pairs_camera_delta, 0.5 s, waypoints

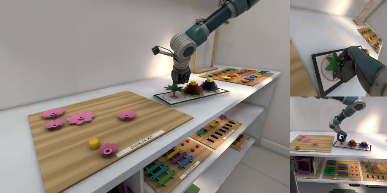R 136 -32 690, -8 93 37, 33 -32 89, 7, tips 17 30 107, 18 61 108, 6 43 68, -10 41 61, -21 40 54. Base. Camera 261, -2 -94 -35

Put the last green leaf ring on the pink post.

position x=+1 y=+11 z=+4 grip=-3 thumb thumb_x=+1 thumb_y=+2 thumb_z=-2 index index_x=+0 index_y=-3 index_z=-1 middle middle_x=+0 middle_y=+0 middle_z=+0 ring ring_x=+0 ring_y=+0 ring_z=+0 little little_x=+1 little_y=+0 little_z=+0 | base forward=+0 left=+0 turn_left=+0.0
